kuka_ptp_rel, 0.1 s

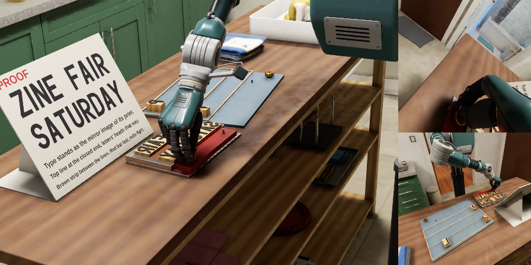R joints 85 15 -119 107 64 -27 17, 361 157 38, 0 1 -100, 1 100 1, 0, tips 24 52 119, 25 55 125, 7 51 124, -10 43 56, -22 42 51. Torso joints 781. Base. Camera -291 1236 664, 45 -79 -41, -88 -48 -5

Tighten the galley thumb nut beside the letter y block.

PTP_REL {A1 0.02, A2 -0.19, A3 0.18, A4 0.03, A5 -0.05, A6 -0.22, A7 0.22}
SET_thumb({thumb_x 0.3, thumb_y -2.0, thumb_z 2.1})
SET_index({index_x 0.3, index_y 1.0, index_z 0.4})
SET_middle({middle_x 0.1, middle_y 0.7, middle_z 1.1})
SET_ring({ring_x 0.1, ring_y -0.3, ring_z 1.3})
SET_little({little_x -0.4, little_y 0.0, little_z 1.0})
